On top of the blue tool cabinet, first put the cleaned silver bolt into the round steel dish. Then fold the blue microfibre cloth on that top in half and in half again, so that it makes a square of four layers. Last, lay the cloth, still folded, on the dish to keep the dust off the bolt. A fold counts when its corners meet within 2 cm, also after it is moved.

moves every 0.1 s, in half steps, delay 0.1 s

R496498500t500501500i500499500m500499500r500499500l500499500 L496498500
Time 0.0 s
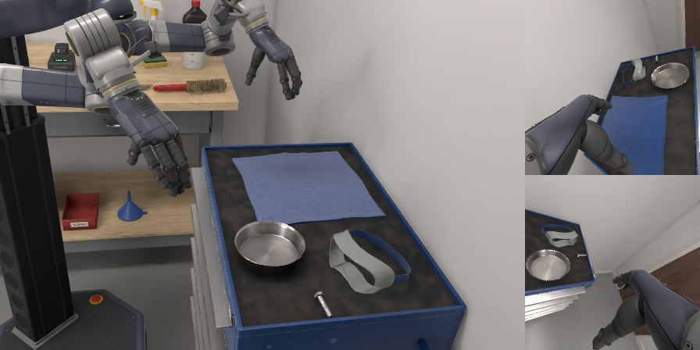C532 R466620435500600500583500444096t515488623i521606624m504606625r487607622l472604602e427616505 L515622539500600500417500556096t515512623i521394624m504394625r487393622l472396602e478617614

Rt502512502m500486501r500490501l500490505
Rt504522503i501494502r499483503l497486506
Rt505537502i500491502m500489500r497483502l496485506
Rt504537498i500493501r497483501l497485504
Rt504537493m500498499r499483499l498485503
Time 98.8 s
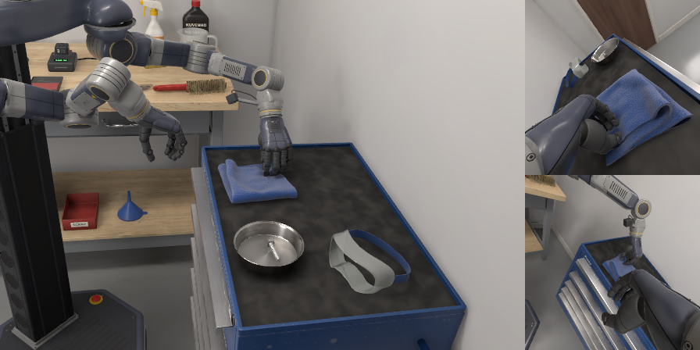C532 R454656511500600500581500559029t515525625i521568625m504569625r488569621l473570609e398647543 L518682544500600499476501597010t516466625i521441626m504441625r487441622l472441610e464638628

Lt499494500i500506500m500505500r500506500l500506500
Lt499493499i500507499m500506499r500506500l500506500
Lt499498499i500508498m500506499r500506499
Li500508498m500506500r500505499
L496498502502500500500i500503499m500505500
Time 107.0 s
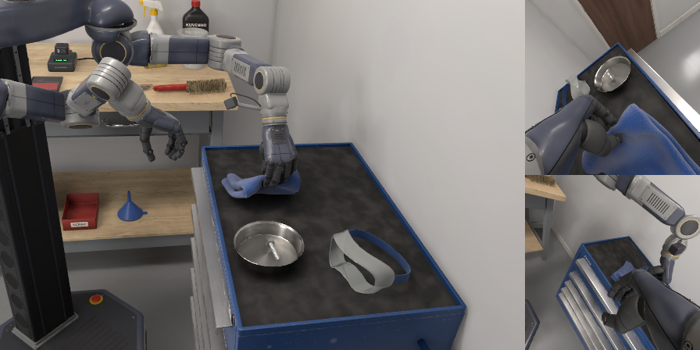C532 R454656511500600500581500559029t515525625i521568625m504569625r488569621l473570609e398647543 L518670510497599510473489596006t516470624i521448626m509448626r487452622l472451609e483624601

Li498523489
Lt505458480m497515492
Li498524489
Lt505457480m499516492
Li498525488
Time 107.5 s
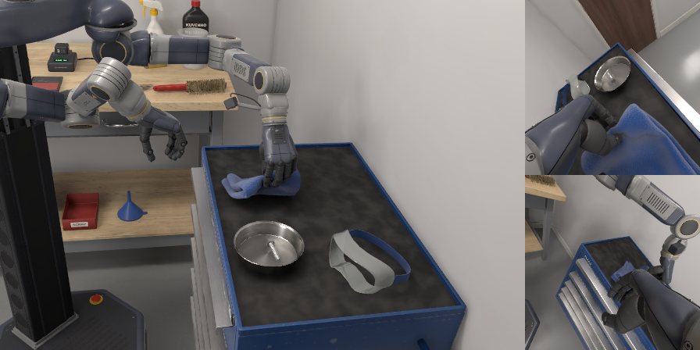C532 R454656511500600500581500559029t515525625i521568625m504569625r488569621l473570609e398647543 L518670510497599510473489596006t515470625i521448626m503449627r487452622l472451609e483624601

Lt506456479
Lt506455479i498525488
L497496490498500500500
L493486465496504500500m504514492
L489478441494508497500t506455478
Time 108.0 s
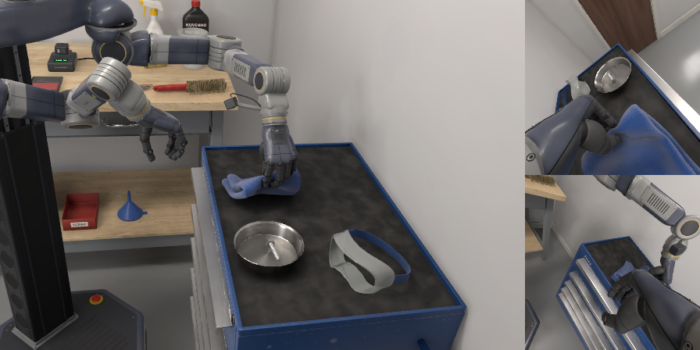C532 R454656511500600500581500559029t515525625i521568625m504569625r488569621l473570609e398647543 L517669507497600509474491596006t515470625i521449626m502450627r487452622l472451609e484624599

L486474427492508497500e515490447
L487474421492508497500i497525487e513488443
L491476419492508497500e512490437
L493480417492508497500
L497486417494506497500
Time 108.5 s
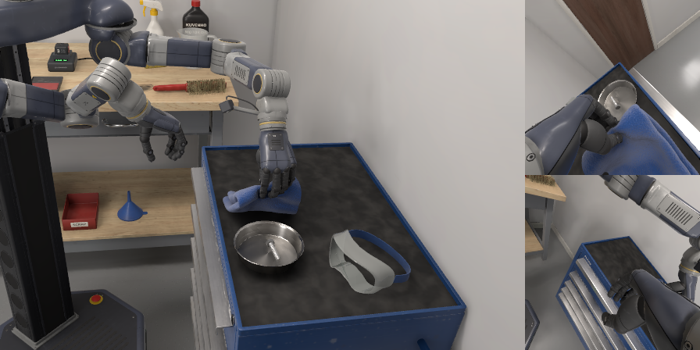C532 R454656511500600500581500559029t515525625i521568625m504569625r488569621l473570609e398647543 L515663487499600503481497598005t516469625i522448626m502449627r487452622l472451609e487621586

L501496416496504498500i496526487
L505504416
L509510418
L509514424
L508520434
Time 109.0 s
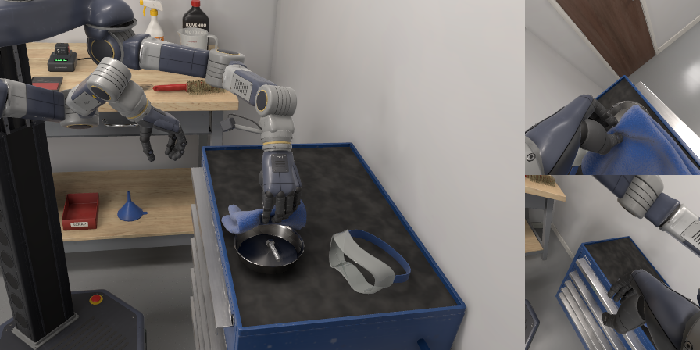C532 R454656511500600500581500559029t515525625i521568625m504569625r488569621l473570609e398647543 L517664465499600501484499599005t516469625i522448626m502449627r487452622l472451609e486621563

L507524444
L506526452
L504526456
L503524464
L500514480
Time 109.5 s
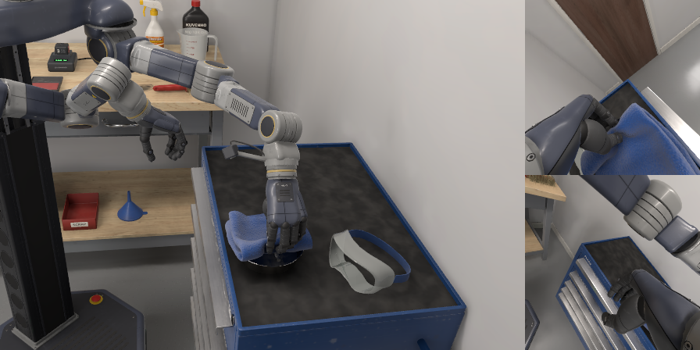C532 R454656511500600500581500559029t515525625i521568625m504569625r488569621l473570609e398647543 L519671450499600501484499599005t516469625i522447626m502449627r487452622l472451609e479623544

hold
hold
hold
L496498502498500500500
hold
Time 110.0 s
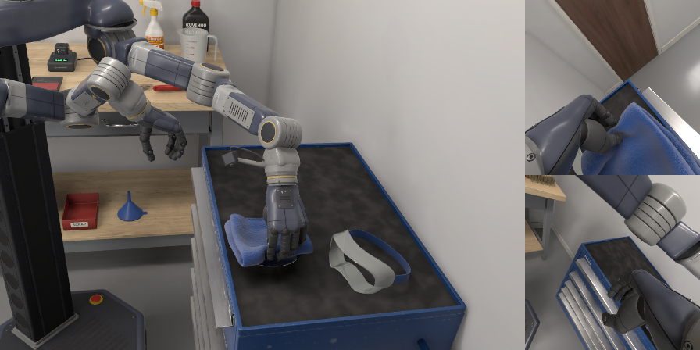C532 R454656511500600500581500559029t515525625i521568625m504569625r488569621l473570609e398647543 L520672449500600501484499599005t516469625i522447626m502449627r487452622l472451609e477623540

L496498500500500500500t503464484i497519491m503509494r499496501l499496501
Lt501487495i499499499m501490500r499486501l497483502
Lt499511499i499481500m500475500r499475502l499475501
Lt498519500i499478500m500479499r500477500l501477499
Lt499521500i498480498m501485497r502487499
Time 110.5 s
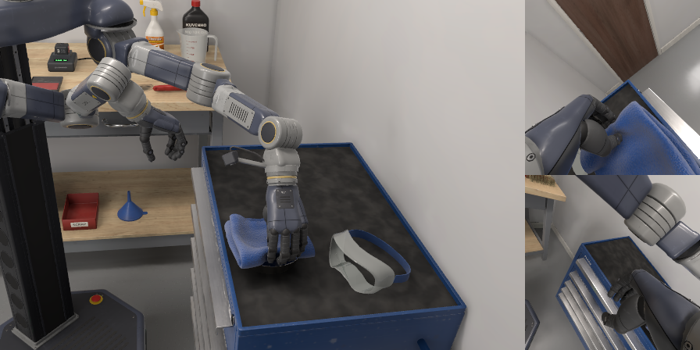C532 R454656511500600500581500559029t515525625i521568625m504569625r488569621l473570609e398647543 L520672449499600500484500599032t515477624i522431627m503428627r486429623l471427611e477623540

Lt500511500i499488498m501492498r501491498l502491498
Lt500502500i500495499m500496499l501495499
Li501499500
hold
L496498502i500501500
L496476504
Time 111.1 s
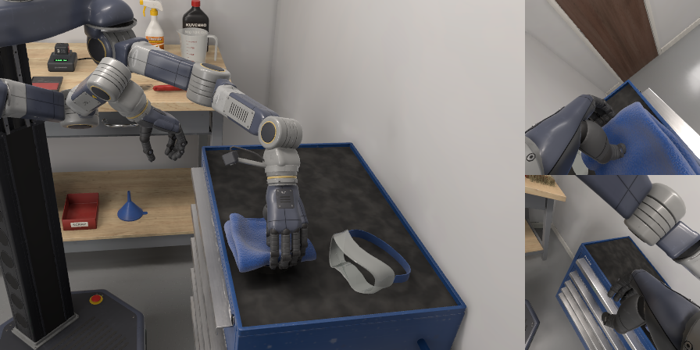C532 R454656511500600500581500559029t515525625i521568625m504569625r488569621l473570609e398647543 L520672449499600500484500599051t515486625i521420625m504421625r487420622l472419609e477623540

L493444507e508468505
L480424520e519464536
L462420541e532470569
L446430562e534476589
L435444575e527478601
